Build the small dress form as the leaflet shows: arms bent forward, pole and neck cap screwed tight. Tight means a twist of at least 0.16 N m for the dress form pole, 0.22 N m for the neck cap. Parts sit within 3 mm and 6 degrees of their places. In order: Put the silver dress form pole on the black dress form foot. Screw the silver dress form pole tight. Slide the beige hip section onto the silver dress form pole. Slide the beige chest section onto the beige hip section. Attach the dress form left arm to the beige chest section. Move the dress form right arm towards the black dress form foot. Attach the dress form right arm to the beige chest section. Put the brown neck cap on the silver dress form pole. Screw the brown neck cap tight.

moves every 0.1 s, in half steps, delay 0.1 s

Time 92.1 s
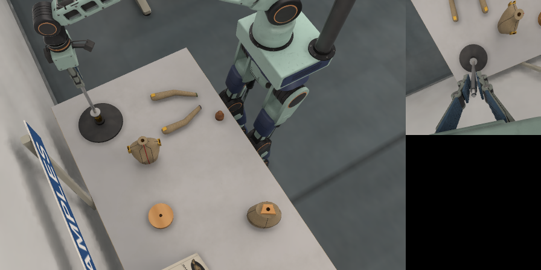C564 R398756422500600500535500406018e481664442

hold
R500500500
hold
hold
R500500500500500500482
hold
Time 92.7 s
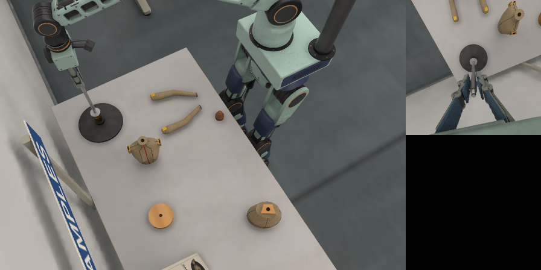C564 R398756422500600500534500406018e481664442

hold
hold
hold
hold
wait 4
R500500500500518500500
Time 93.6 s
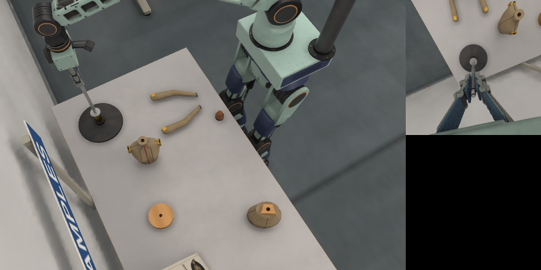C564 R398756422500600500534500406010e481664442

R500500500500550500500
R500500500500572500500
R500500500500580500500
R500500500500580500500
R500500500500580500500
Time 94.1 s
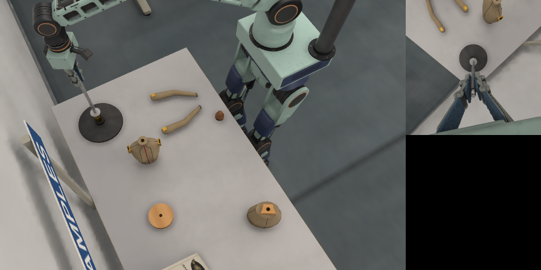C564 R398756422500600500488500401010e481664440

R500500500500472500500
hold
hold
R500500500500498500500
hold
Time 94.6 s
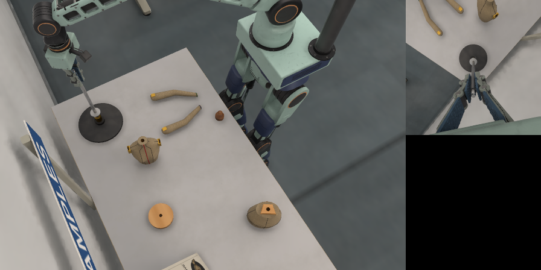C564 R398756422500600500486500401010e481664440

R500500500500500500514
R500500500500500500508
hold
hold
hold
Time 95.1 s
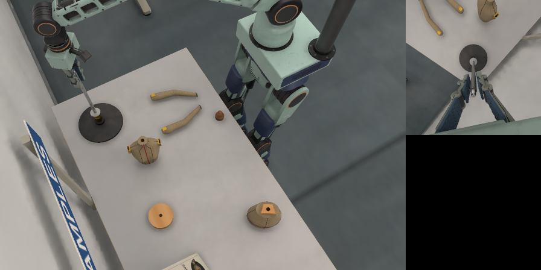C564 R398756422500600500486500401018e481664440

hold
R500500500500476500500
R500500500500432500500
R500500500500400500500
R500500500500388500500
R500500500500388500500
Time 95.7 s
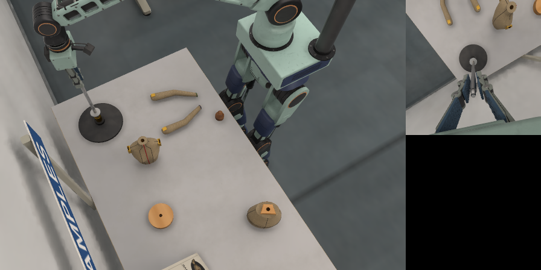C564 R398756422500600500530500405018e481664442

R500500500500414500500
R500500500500458500500
hold
hold
R500500500500500500500
